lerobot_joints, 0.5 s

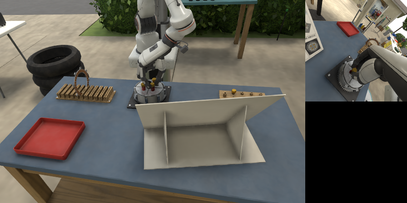R joints -30 16 105 -64 89 93, 549 131 105, -3 -2 -100, 28 -96 1, 10, tips 21 50 176, 34 82 177, 9 81 176, -14 58 83, -30 58 75. Torso joints 475. Base. Camera 1305 316 636, -75 -19 -64, -19 98 -7
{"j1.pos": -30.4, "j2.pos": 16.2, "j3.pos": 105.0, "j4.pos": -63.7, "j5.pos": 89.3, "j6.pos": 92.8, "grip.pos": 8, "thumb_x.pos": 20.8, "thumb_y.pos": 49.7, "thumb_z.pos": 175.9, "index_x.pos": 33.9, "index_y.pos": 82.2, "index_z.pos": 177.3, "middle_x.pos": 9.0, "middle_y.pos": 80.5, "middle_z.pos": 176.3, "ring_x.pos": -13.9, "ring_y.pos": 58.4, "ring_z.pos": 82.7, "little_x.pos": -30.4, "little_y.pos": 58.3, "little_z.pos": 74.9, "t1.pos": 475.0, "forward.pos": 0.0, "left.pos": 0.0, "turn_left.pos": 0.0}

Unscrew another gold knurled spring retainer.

{"j1.pos": -24.1, "j2.pos": -1.3, "j3.pos": 126.4, "j4.pos": -57.7, "j5.pos": 41.9, "j6.pos": 66.7, "grip.pos": 0, "thumb_x.pos": 22.5, "thumb_y.pos": 61.8, "thumb_z.pos": 172.3, "index_x.pos": 32.7, "index_y.pos": 77.6, "index_z.pos": 175.5, "middle_x.pos": 9.0, "middle_y.pos": 77.0, "middle_z.pos": 174.8, "ring_x.pos": -14.4, "ring_y.pos": 60.8, "ring_z.pos": 79.7, "little_x.pos": -30.4, "little_y.pos": 59.3, "little_z.pos": 71.9, "t1.pos": 474.8, "forward.pos": 0.0, "left.pos": 0.0, "turn_left.pos": 0.0}
